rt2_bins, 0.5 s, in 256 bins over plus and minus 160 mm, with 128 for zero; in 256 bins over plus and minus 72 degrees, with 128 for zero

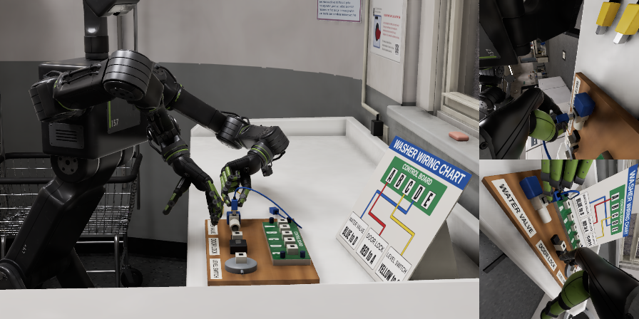R 378 -157 946, 7 -57 -82, 89 41 -21, 96, tips 15 -12 123, 21 106 124, 4 106 125, -13 107 122, -28 104 102. L 413 23 936, 30 -72 -62, 93 37 1, 2, tips 17 -35 125, 15 -60 126, 6 -45 63, -10 -43 56, -22 -42 51. Base. Camera 1174 -1719 1478, -39 90 -22, 92 40 0

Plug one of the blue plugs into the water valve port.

0 128 128 128 128 128 128 0 128 128 128 128 128 128 128 128 128 128 128 128 128 128 128 127 127 122 128 128 127 255 128 128 128 128 128 128 128 128 128 128 128 128 128 128 128 128 128 128
